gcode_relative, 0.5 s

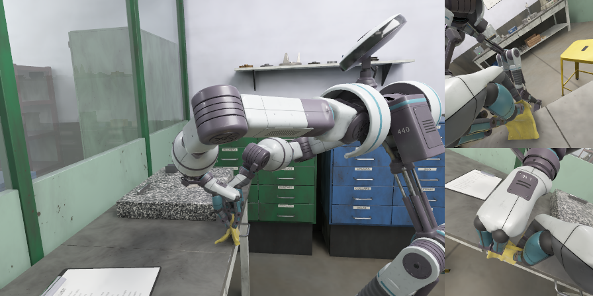R 361 440 912, -25 6 -97, 71 69 -14, 0, tips 21 47 154, 25 68 156, 9 56 78. L 313 486 922, -12 -6 -99, 71 69 -13, 0, tips 22 -48 151, 25 -70 153, 9 -56 78. Camera -533 1104 1401, 80 -56 -19, -58 -81 -4

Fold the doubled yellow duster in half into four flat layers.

T1 G91 G1 X-10.7 Y-11.0 Z-34.0 A3.8 B-3.8 C-0.2 S0.0
T2 G91 G1 X-11.5 Y-10.5 Z-33.9 A3.6 B-4.0 C-0.1 S0.0
